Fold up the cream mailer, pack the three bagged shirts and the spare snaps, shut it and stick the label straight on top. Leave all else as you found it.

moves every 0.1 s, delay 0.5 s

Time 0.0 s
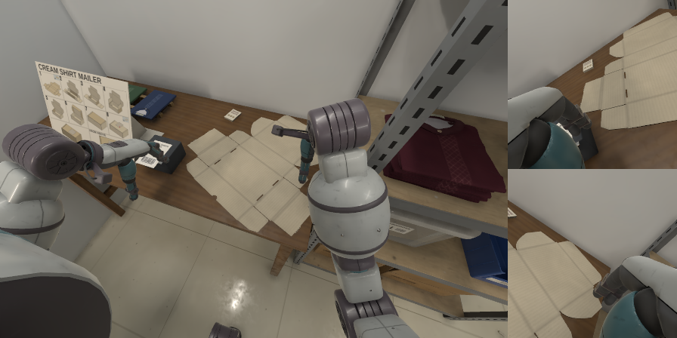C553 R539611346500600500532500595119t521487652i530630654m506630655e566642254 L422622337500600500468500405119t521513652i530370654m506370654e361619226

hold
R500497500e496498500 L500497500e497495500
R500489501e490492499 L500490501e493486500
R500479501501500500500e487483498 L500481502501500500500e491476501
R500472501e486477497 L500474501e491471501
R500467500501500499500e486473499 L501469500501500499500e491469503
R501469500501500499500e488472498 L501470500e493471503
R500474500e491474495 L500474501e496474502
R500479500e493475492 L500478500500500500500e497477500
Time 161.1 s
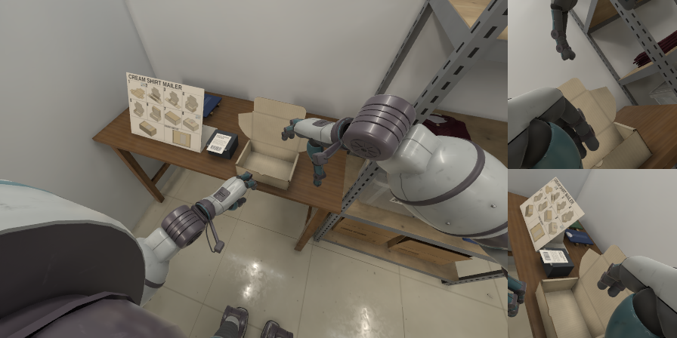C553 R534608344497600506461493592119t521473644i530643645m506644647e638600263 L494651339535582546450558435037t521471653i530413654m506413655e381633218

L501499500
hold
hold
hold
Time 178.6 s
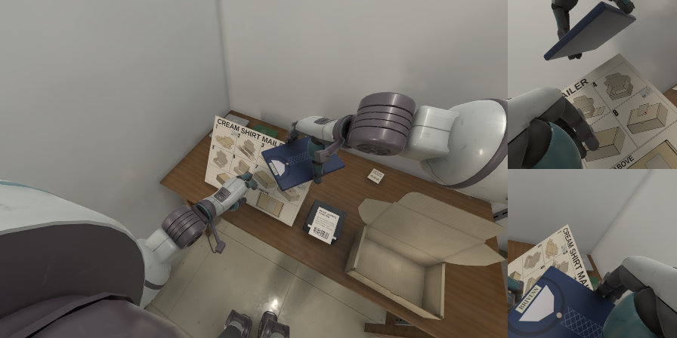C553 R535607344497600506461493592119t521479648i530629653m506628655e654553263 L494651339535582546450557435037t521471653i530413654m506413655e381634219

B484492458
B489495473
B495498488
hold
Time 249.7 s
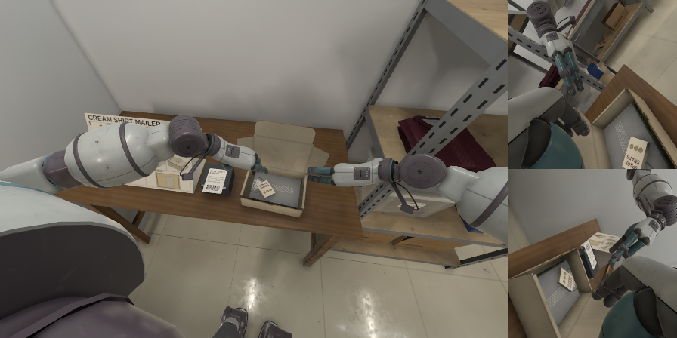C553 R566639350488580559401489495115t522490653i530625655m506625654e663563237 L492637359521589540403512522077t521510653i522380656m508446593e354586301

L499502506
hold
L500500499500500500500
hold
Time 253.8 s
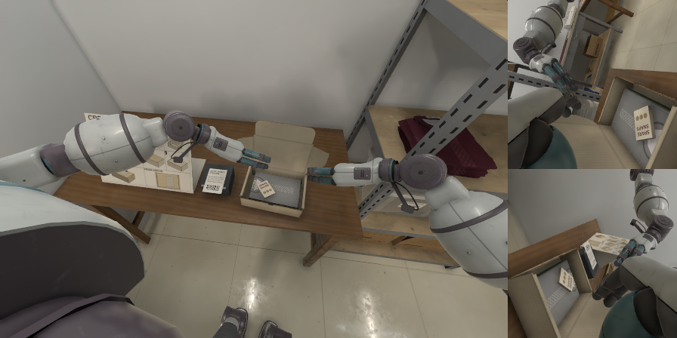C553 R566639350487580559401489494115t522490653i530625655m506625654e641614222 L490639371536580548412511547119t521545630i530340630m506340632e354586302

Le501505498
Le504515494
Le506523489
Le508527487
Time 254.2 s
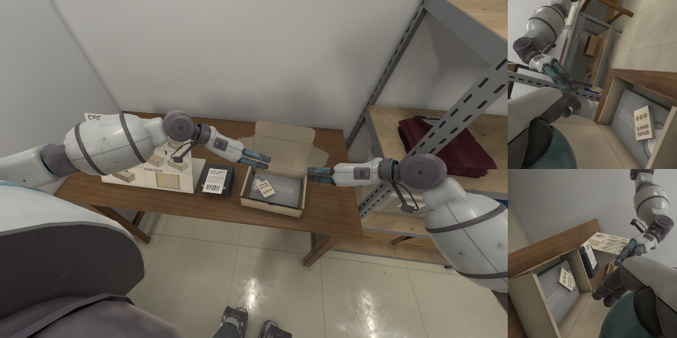C553 R566639350488580559401489495115t522490653i530625655m506625654e641615221 L490639371536580548412511547119t521545630i530340630m506340632e354586302

Le510529486
Le513532485
Le515532485
Le517533485
Le518533485
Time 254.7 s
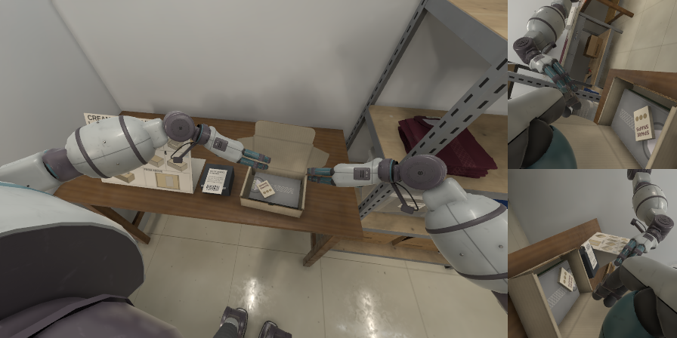C553 R566639350488580559401489495115t521490653i530625655m506625654e641615221 L490639371536580548413511547119t521545630i530340630m506340632e356594298

Le514524489
hold
hold
hold
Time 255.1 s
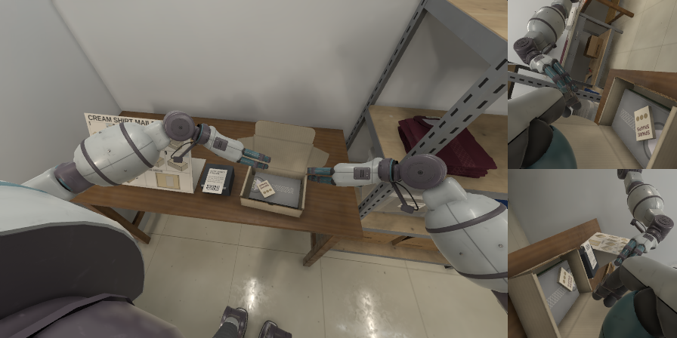C553 R566639350488580559401489495115t522490653i530625655m506625654e641615222 L490639372536580548413511547119t521545630i530340630m506340632e362607292

hold
hold
R491500513 L501500506t500496503i500504504m500504504
R482500526 L502500512t500493507i500507507m500507507
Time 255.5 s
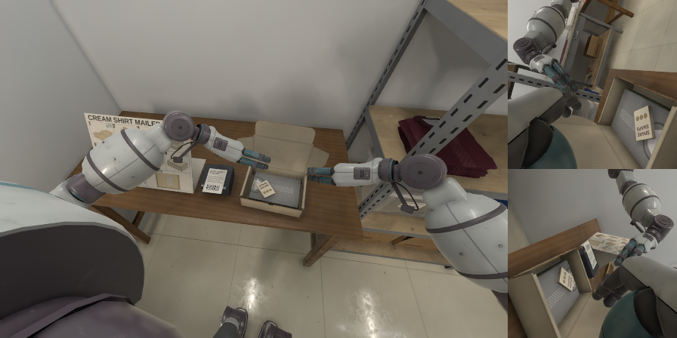C553 R566639350488580559401489495115t522490653i530625655m506625654e641615222 L490639371536580548413511547119t521545630i530340630m506340632e365613289

R476500534 L503500516t500490510i500510509m500510509
R478499534500501500500 L503501516t500489509i500510509m500511509
R488499528 L504500517t500489508i500511509m500511509
R499499522 L504499518t500491505i500511508m500511508
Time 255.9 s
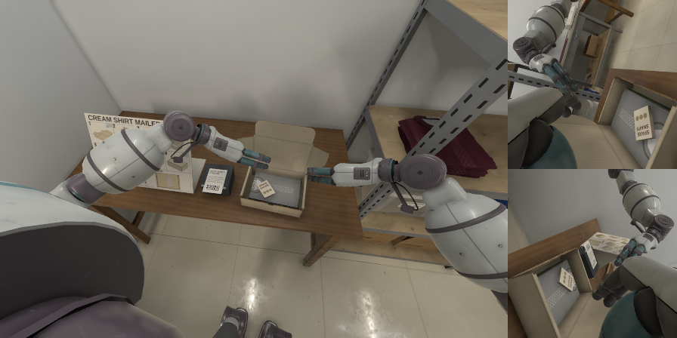C553 R565639352488580559401489495115t522490653i530625655m506625654e640616224 L490639372536580548412511547119t521544630i530341631m506341633e366613290

R505499518 L505498519t500494503i500511507m500511507
R506500517 L504500518t500497502i500511507m500511507
R503500512 L502501513t500498501i500511506m500511505
R500500505t500501500i500499500m500498500 Lt500496502i500511505m500511503
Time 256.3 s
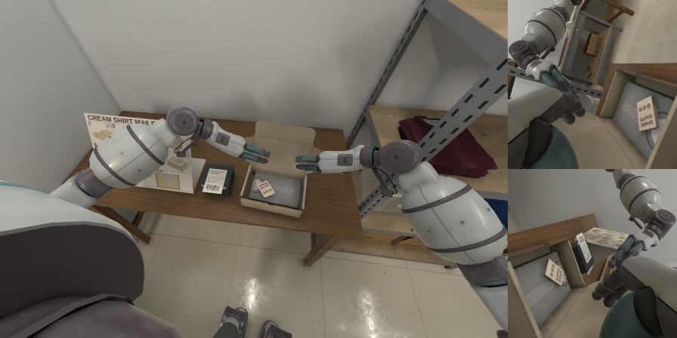C553 R557639365488580559401489495115t522490653i530625655m506625654e633620237 L492639379536580548412511547119t521529643i530355644m506355646e370614293

R498499501501499500500t500504500i500496500m500495500 L502500500500502499500t500494503i500511502m500511501
R496499499501497500500t500506500i500495500m500493500 L504499498500503499500t500491505i500510501m500510500
R494499500501496501500t500509500i500493499 L506500498500504499500t500490505i500509500m500510500
R493500502501496502500t500508500i500491499m500494500 L507500499500504498500t500489504i500509500m500505500
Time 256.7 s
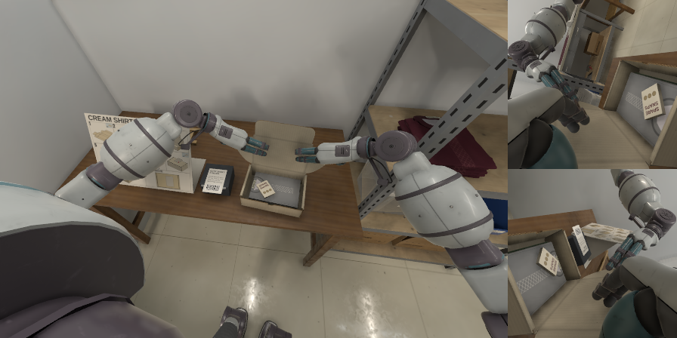C553 R558639371488580559401489495115t522490653i530625655m506625654e631620243 L493639386536580548412511547119t521524646i530367652m506368653e373615298

R493501503501495502500t500494499i500490500m500493500 L507501500500505498500t500489502i500510500m500506500
R493500502501495502500i500495500m500490500 L506500499500505498500t500501500i500504500m500505500
Ri500495500m500495500 Lt500505499i500504500m500505500
Rm500495500 L503500499t500504499i500503500m500505500
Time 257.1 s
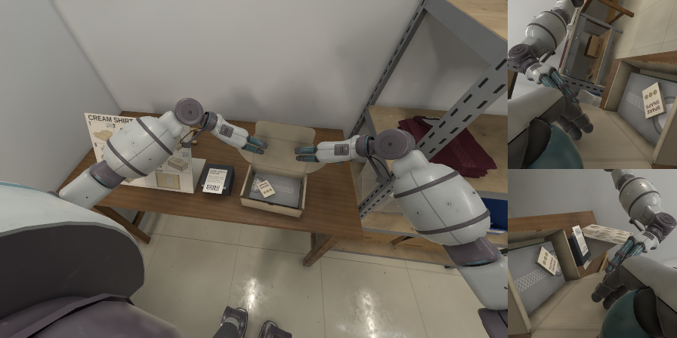C553 R557639372486579559401488492102t522496654i530619655m506619654e631620244 L494639386538580547414512550113t521515651i530382655m506382654e375616299

R499501500500499500500t499513503i500496500m500499500 L502500499500501500500t500498501i500499500m499500500
Rt500525504i500490500m500496499 Lt500488503i500503500m500501500
Rt500537504i500483499m500493499 Lt500477506i500510500m500505500
Rt500537503i500483499m500492499 Lt499463507i500519499m500510499
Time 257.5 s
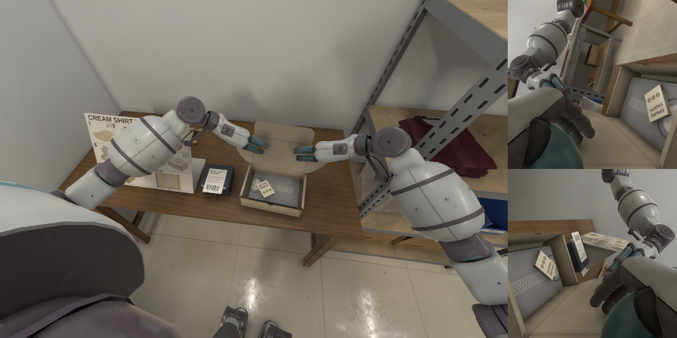C553 R554639372481578559402486486102t522487652i529609654m506609654e629620245 L497639385543578545418514555107t521516651i530390655m506388654e377617300

R495500499499501500500t500533500i500487499m500491500 L503501497500498500500t499466506i500514499m500508499
R491500496499508500500t499534499i500491499m500493500 L505501493499492500500
R488500494498515500500t499527498i500494499m500493500 L507500489499485501500t499478502i500500501m500500501
R490501492498519499500t498491498i500520502m500509501e495511485 L505499489498481502500t499487501i500500501m500500501
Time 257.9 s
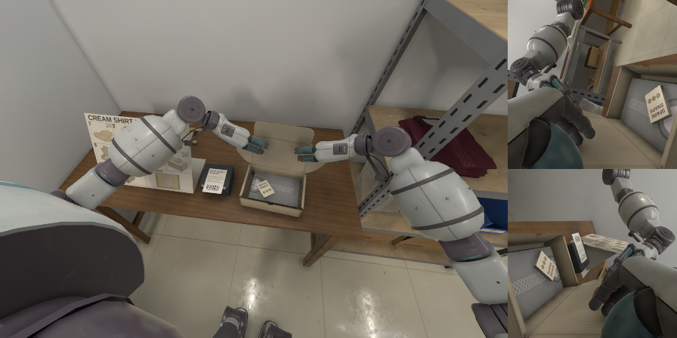C553 R555639372481578559402487486084t523497654i529597654m506605654e629620246 L496639385543578545418514556103t523516651i530395655m506391654e377617300

R492497492498520499500t498492498i500511502m500499501 L504497489498481502500t499495500i500499500m500499500
R492498492497520500500t499490498i500509501m499501501 L505497489497481502500t500496500i500501499m500500499e503511486
R492498494496520501500t500497499i500501500m499498501 L506498490497480501500t500499500i500500499
R491499495496520501500t501495500i500503500m499502501 L507498491496480500500t500497500
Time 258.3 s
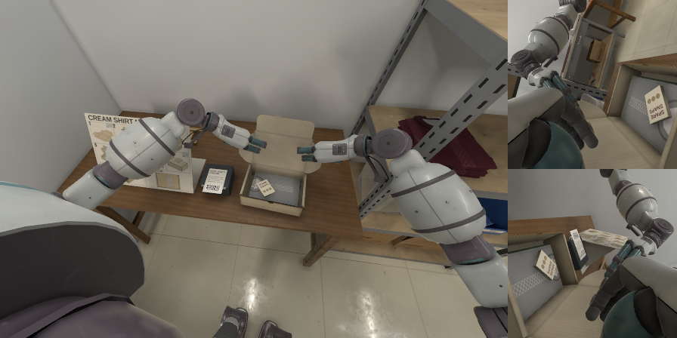C553 R553639371487579559401487497040t523528654i529583653m506595653e630621243 L497639384537579548412513546063t523487657i529408654m506399654e375617297

R489499496496519502500t501501501i500498500m500498500 L508499492495481500500t500499500i500499500
R488499497495519503500t502508500i500495499 L509498493494481499500t500497500i500500501
R489499499495519505500t502519499i500489499m500495499e469522502 L509498494494481498500t501499500i500499500
R489498500495518506500t503529496i500484497m500493498 L509498494493482497500t501497500i500501500
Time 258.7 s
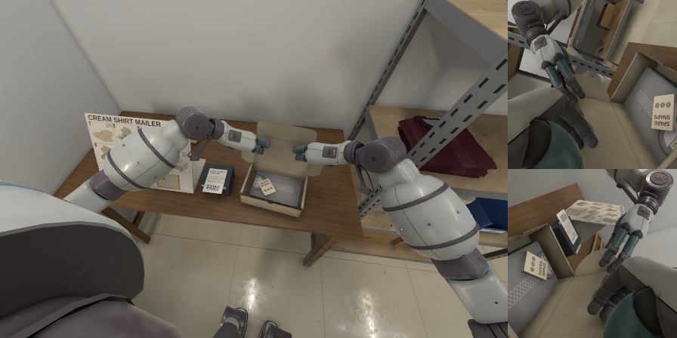C553 R551638368504582557404488524061t520515652i529597655m506597655e626626239 L498638380522582553403513520059t522483657i529409654m506399653e376621292

R489498500496517507500t504532493i500482496m500491497 L509498495493483496500t501499500i500499500
R490498501497515507500t503524494i500488497m500494498 L509497497494484494500t501497500i500501500
R491499502499514508500t502517496i500490498m500491499 L509499498495486493500t501499500i500499500e527521485
R492500503501512509500m500492500 L508500499496488492500t501495500i500502500m500501500e524519482
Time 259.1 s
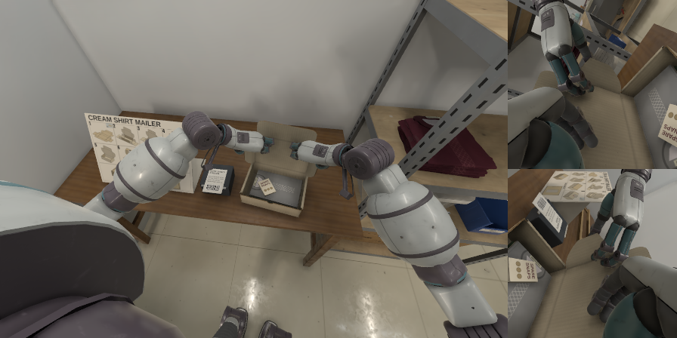C553 R547638366514586548414486549053t520519653i529592654m506595654e616634239 L500638377509586550401515493060t521483657i529408654m506399653e384630288

R493501503502510509500t501508498i500494499m500493500 L507500500497490492500t501493500i500503500
Rt501508498i500493499m500493500 L504499500499494494500t502483497i500514497m500512499
R498501500500502502500t501503500i500496500 L502500500i500513497m500512499
Rt501499502i500498501m500498501 Lt502480494i500517497m500517499
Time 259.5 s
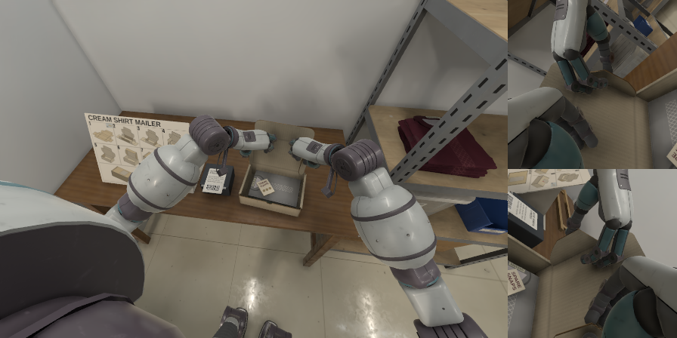C553 R544637367514590541429480567010t523549648i529573650m506585652e605641239 L504638376506590543407520471059t521483656i529408654m506399653e395638283

Rt501497502i500500501 Lt502475490i500524495m500525497
Rt501496502i500501501m500500501 Lt502480492
Rt500495502i500502501m500500501 Lt501486495i500514497m500515498
Rt499494502i500503502 Lt501495499i500507499m500507500
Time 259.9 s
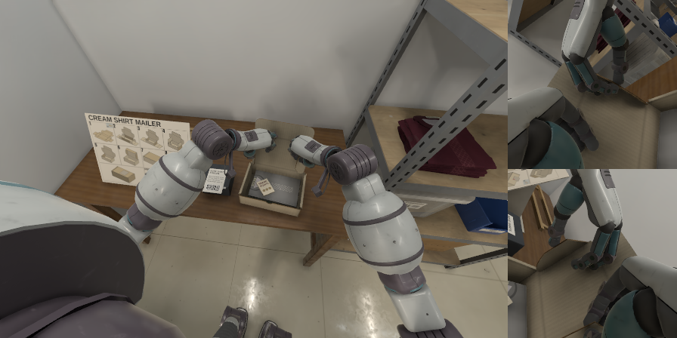C553 R542637368510591541438473573001t522551649i529570651m506575652e600644237 L506638376510590542412527462032t522469654i529421652m506411652e400642279

Rt499487503i500509502m500506501 Lt501500501i500503501m500506501
R499501501t499487502i500509501 Lt501502502i500499503
R499501502t500489501 Lt501504502i500498503m500506500
Lt501503502
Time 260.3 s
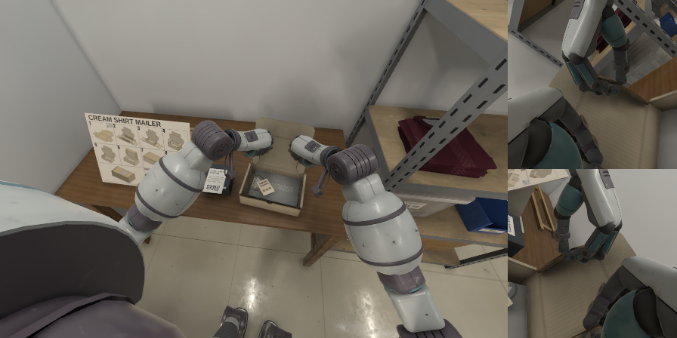C553 R542638368510591541437473573007t522546651i529571653m506575653e599644237 L506638376510590542412527462000t522454648i530439649m506431651e400643279

Rt501498500 Lt501502501i500501501m500505500
Rt501501500 Lt500502501i500501501
Rt501503500 Lt500502501i500500501
Rt501504500 Li500499500
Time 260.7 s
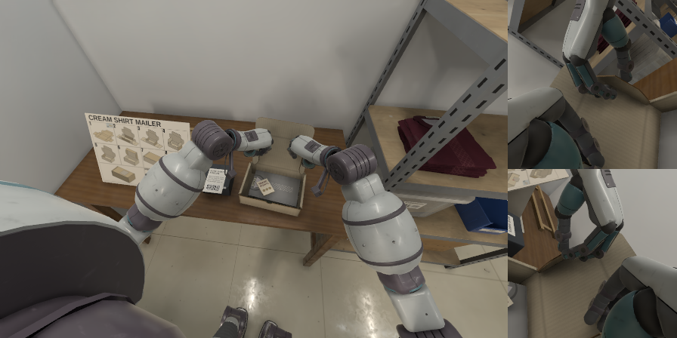C553 R542638368510591541437473573029t520531654i529581654m506581654e599644237 L506637376510590542412527462001t522458651i530440652m506434654e400643279

Rt501505499 Lt501501500i500499500
Rt501505499 Lm500501500
Rt501505499 Lt501500500i500499501
hold
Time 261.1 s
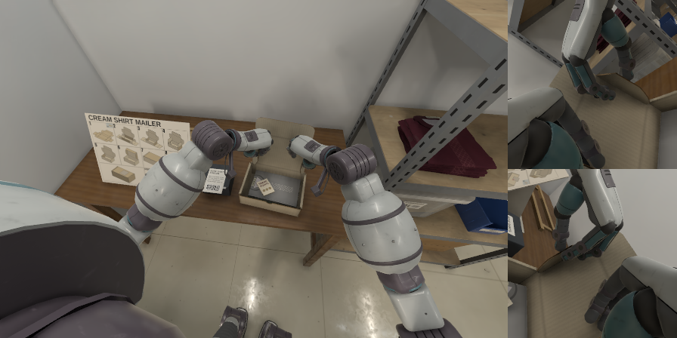C553 R542638368510591541437473573031t521530654i529581654m506581654e599644237 L506637376510590542412527462005t521463653i530440654m505437655e400643279

Rt501504500
Rt500502500i500501500m500502500
R501500499499498497500t500498500i500505500m500505500 L497500500500503503500t500499500
R504500497497494492500i500504500m500504500 L493501500501507509500t500499500
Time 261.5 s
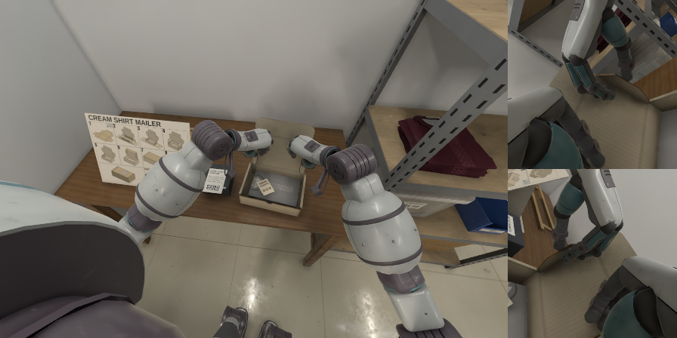C553 R542638368510591541437473573028t522533653i529581654m506581654e599644237 L506638376510590542412527462007t521465653i530439654m505437655e400642279

R507500496498490489500t500497499 L489500502503511512500t500501500i500499500m500499500
R509501497500488488500 L488501504505515511500t500499500m500501500
R510502497502486490500t500496500i500503500m500503500 L487501505506517507500t500500499m500499500
R511501499503484492500t500497500i500502500m500502500 L487501506507518505500t500499500m500501500
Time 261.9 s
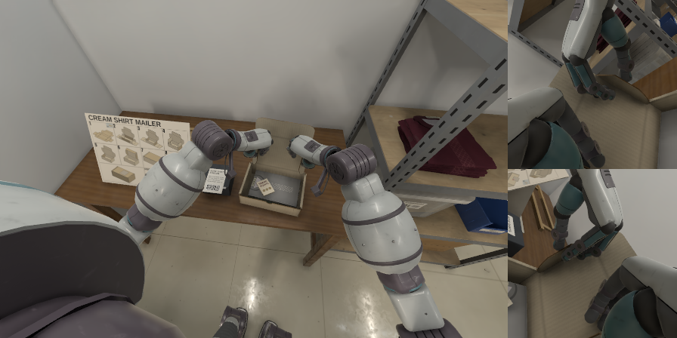C553 R542638368512591541435476572031t522533653i529584654m506584654e600644238 L505638376508591542410524464007t521466653i530439655m505437655e399642280

R511502500504482494500t500495500i500504500m500504500 L488501508507519503500t500503500i501490503m500496500e471476510
R512502501505482495500t501492500i500506500m500506500 L489502510506519501500t500506500i500492500m500490500
R510503502503487497500t500491500i500509500m500509500 L492502509504514500500t501509500i500484502m500483499
Rt500491500i500510500m500510500 L496500505502507500500t500508500i500479500m501485499
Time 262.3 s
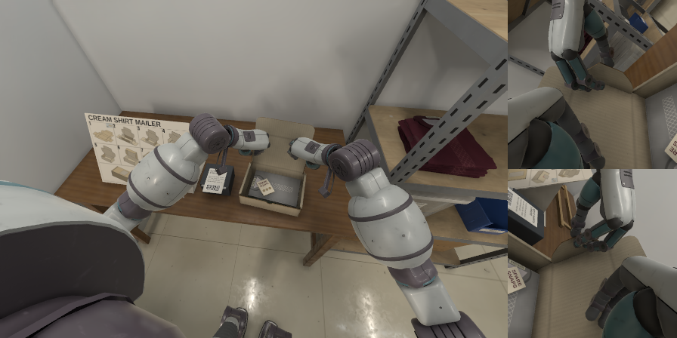C553 R546638366518588544420487559038t521528653i529587654m506587654e610638240 L500638377505588548402513485007t521467653i530442653m505436655e388633288

R501500500500498501500t500491500i500511500m500511500 Lt500508500m500485500
Rt500490500i500510500m500510500 Lt500509500i500483500m500488501
Rm500507500 Lt500510500i500487500m500488501
Lt500511500i500487500m500489500
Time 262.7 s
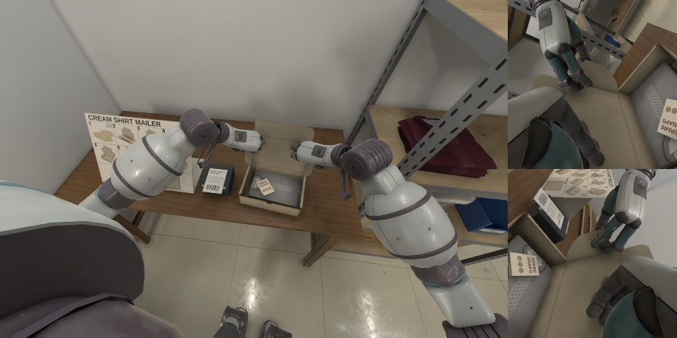C553 R550638367514584553409490541055t521520653i530595654m506595654e621630239 L496638381514584553401511509027t521474653i530430655m505423654e378624291

Lt500511500i500489500m500489500
Ri500501500 Lt500511500i500489500m500490500
L501501500t500509500i500490500m500491500
Lt500505500
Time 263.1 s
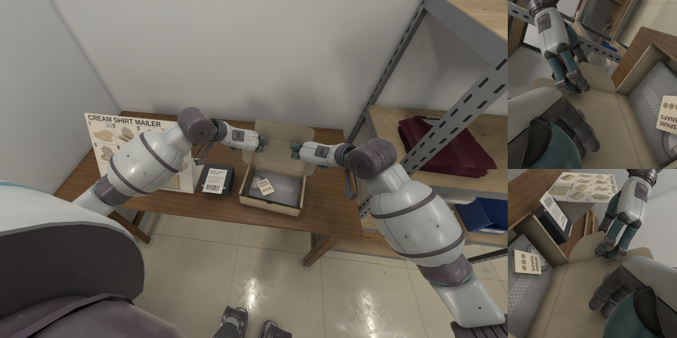C553 R550638367513584553409489540077t521509653i530606655m506606654e622630239 L496638381514584552401511509057t521485653i530408655m506407655e377623292

Lt500501500
Lt500498500
Lt500497500
Lt500497500
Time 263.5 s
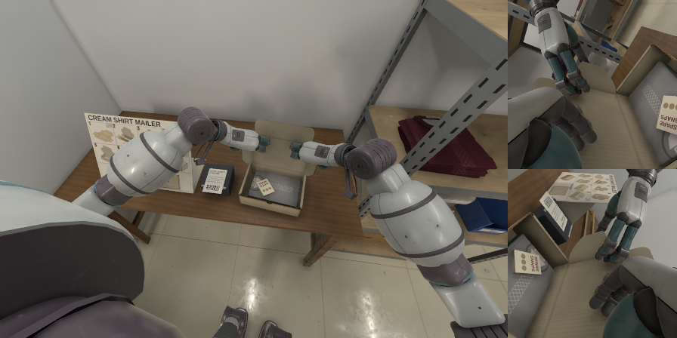C553 R550638367513584553409489540078t521508653i530607655m506607654e622630239 L496638381514584552401511509081t521497654i530396655m506396655e378623292

Lt500497500
Lt500497500
R499500499t500502500i500499500m500499500 L499499500t500501500i500496500m500496500
R494500484499503500500t500504500i500498500 L492491498497498495500t500506500i500493500m500492500
R486500464499506500500t500502500i500499500e492513475 L483481496494496489500t500509500i500490500m500490500
R481500460501505499500t500503500i500499500e489516471 L476475495492494486500t500511500i500490500m500489500
R479500470505502496500t500501500i500499500m500498500 L474475496491494485500t500506500
R480500488510499493500 L474478505490493485500
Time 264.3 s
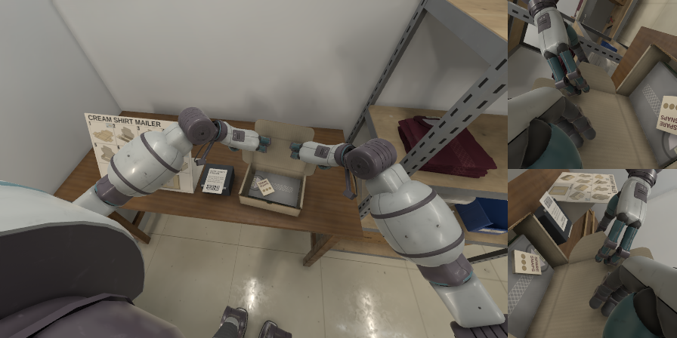C553 R550638367513584553409489540078t521509653i530607655m506607654e622630239 L496638381514584552401511509082t521494653i530392655m505392655e378623292

R480503501513497490500i500499500m500499500 L476483516490493485500
R481503507515495489500i500499500m500499500 L479489526491493485500e502505493
R481503507515494489500 L483494532491494485500e510511498
R482502506515494489500 L492500536492495487500e519514508
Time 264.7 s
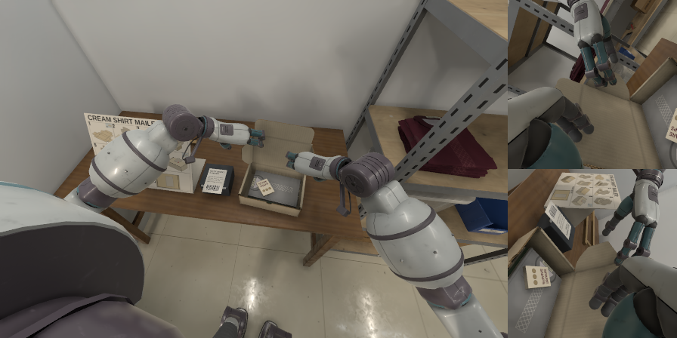C553 R544638354517583554411490545074t521512653i530605654m506606654e618635230 L489629379526585545404529500107t521506654i530379655m505379655e370620285

R482501507516495489500t500501500i500499500m500499500 L504505538494495490500
R482503507516495489500 L523509526497497495500
R483504507515494489500 L539509508499498498500
R483501507516494489500 L549505493
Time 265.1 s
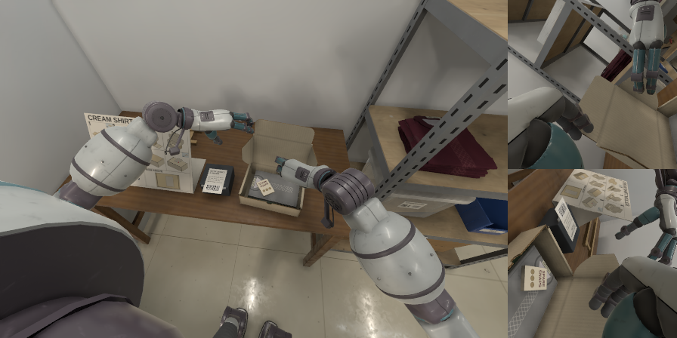C553 R536638355524568570407494538072t521512653i530604654m506604654e613638226 L481624386540584536413547487107t521506654i530379655m505378655e369620281

R482502506516494489500t500501500i500499500m500499500 L550504487
R481503505515494489500 L535502489
R481503507515494489500 L515501495
R482503508515495489500 L502501499i500499499
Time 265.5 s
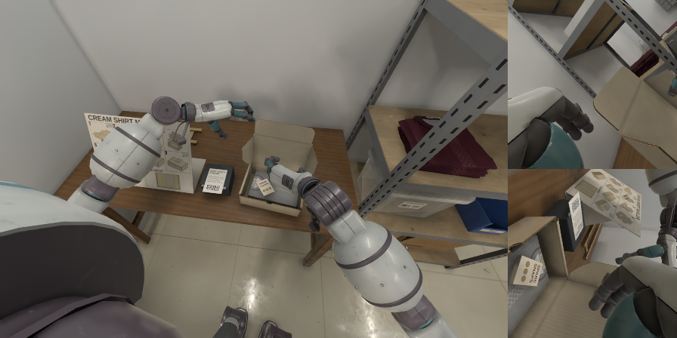C553 R529638359528546584405502530071t521512653i530604654m506604654e609641224 L488626397547582533419555480107t521506654i530379655m505378655e380626288

R483503510515495490500
R493502523510496493500
R505502540
R509500537
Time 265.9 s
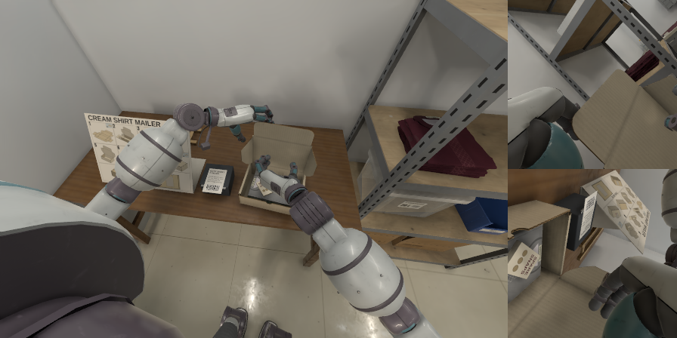C553 R520638363525520595404512523069t521513653i530603655m506603654e604644223 L502627394546582534419554479107t521506654i530379655m505378655e386630291

hold
hold
Li500501501
R500498499
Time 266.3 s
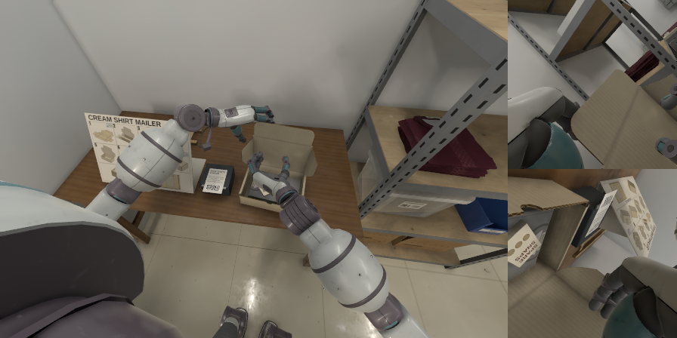C553 R518638375523506597404518521069t521513653i530603655m506603654e602645229 L503627394547582534419555480107t521506654i530378654m505378655e386630291

hold
hold
R500501501
R500500500
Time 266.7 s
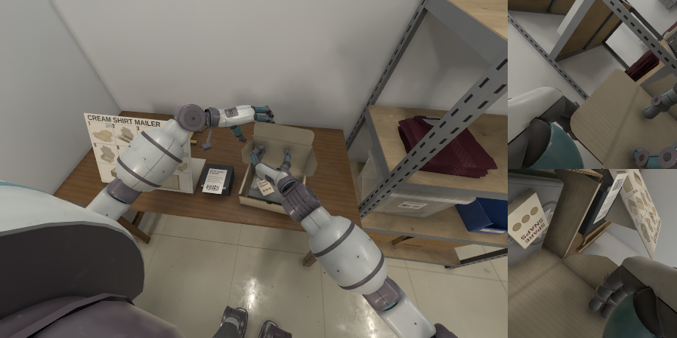C553 R519638376522506597404518521069t521513653i530603655m506603654e602644232 L503627394547582534419555480107t521506654i530378655m505378655e386630291

hold
hold
L500500500i499501500
R501500503 L500501496i499500499
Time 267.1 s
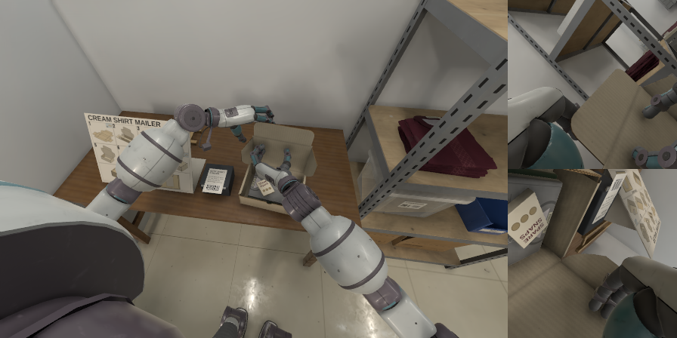C553 R519638376522507597404518521069t521513653i530603655m506603654e602643232 L502628393547582534419555480107t521506654i530378655m505378655e386630290

R502500508 L500503487500501500500
R502499508 L499504479501502499500
R501500500 L496502476503504496500i501500500
R499500492 L494501475505507493500e491505473
R497501487 L493501476507509491500
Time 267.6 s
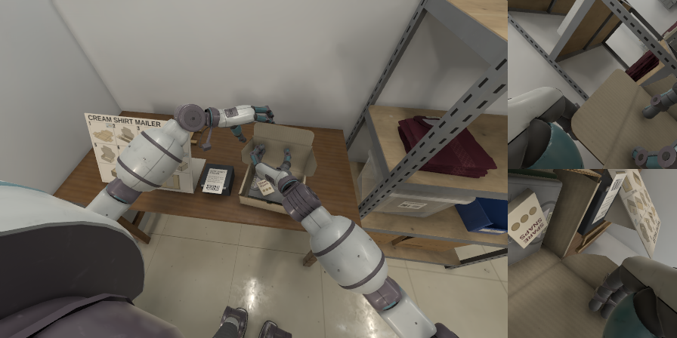C553 R519638376522507597404518521069t521513653i530603655m506603654e603643232 L502628393546582534419555480107t521506654i529379655m505378655e386630290

R496501485t500500501 L492502477509510491500i502501501
R496502485 L492504477512510491500
R496503486501501500500 L493505477514511492500
R497504487m499500500 L493508476515512494500i501503501
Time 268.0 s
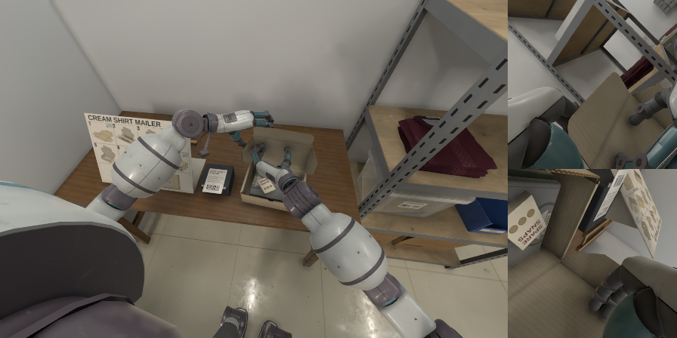C553 R519638377522507597404518521069t521513653i530603655m506602654e603643233 L502628385551579534420558484107t521506654i529378654m505378655e382631282

R497504489 L494507479513513497500
R498503491 L496506486508514500500i502504501
R498503494t500500499 L497505492504514502500
R499502497 L498505494502514504500
